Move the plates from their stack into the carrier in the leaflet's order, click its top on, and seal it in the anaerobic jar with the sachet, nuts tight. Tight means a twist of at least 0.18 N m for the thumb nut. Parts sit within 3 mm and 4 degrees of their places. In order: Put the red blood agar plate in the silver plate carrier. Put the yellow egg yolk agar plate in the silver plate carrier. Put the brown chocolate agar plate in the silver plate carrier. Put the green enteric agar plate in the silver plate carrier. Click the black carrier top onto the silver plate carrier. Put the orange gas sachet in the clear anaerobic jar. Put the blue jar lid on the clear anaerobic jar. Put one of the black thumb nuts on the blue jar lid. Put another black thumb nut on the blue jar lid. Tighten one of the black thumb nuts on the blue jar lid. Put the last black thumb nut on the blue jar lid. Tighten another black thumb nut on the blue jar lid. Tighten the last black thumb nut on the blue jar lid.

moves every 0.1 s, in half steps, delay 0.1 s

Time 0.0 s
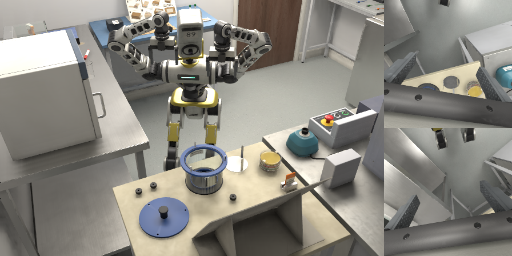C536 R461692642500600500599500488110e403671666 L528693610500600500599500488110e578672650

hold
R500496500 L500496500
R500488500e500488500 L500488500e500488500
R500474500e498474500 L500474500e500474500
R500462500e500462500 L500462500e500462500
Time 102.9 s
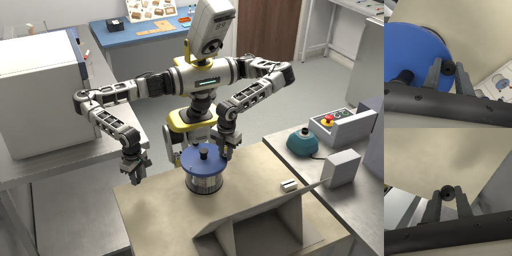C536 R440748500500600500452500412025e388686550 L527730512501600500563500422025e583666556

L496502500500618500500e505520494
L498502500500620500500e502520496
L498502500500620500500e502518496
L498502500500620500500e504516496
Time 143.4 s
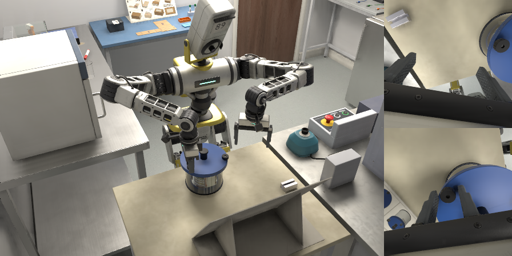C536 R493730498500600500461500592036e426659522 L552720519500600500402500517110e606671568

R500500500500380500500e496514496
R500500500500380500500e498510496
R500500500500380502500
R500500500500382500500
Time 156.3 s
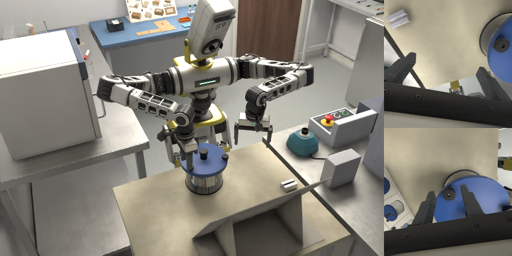C536 R486721496500600500461500592060e420657526 L553720519500600500402500517110e606671568

R413466468500500500540
R416470470500500502525
R432476474
R452484481
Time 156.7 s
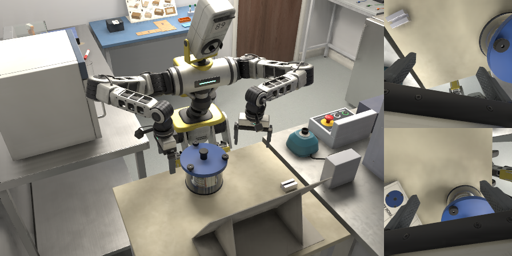C536 R468714489500600500461500592110e410660532 L552720519500600500402500518110e606671568

R473492491
R490498497500500500500
R498500500
hold
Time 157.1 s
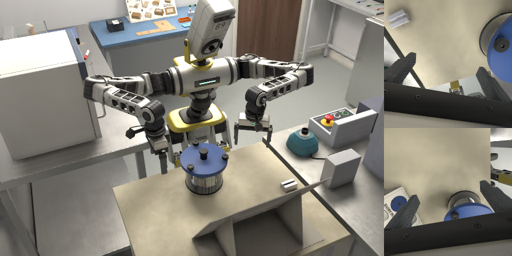C536 R465713488500600500461500592110e408661533 L553720519500600500402500517110e606671568

hold
hold
hold
hold
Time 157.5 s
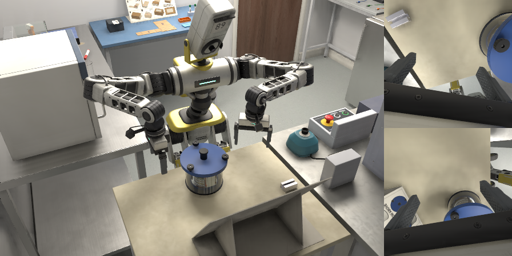C536 R465713488500600500461500592110e408661533 L552720519500600500402500517110e606671568

hold
hold
hold
hold
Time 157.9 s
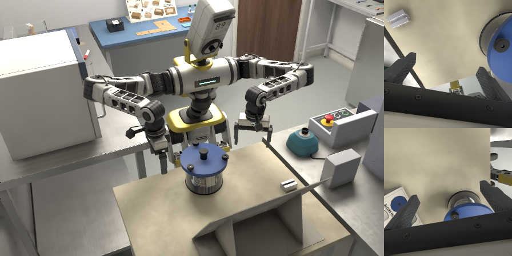C536 R465713488500600500461500592110e408661533 L552720519500600500402500517110e606671568

done
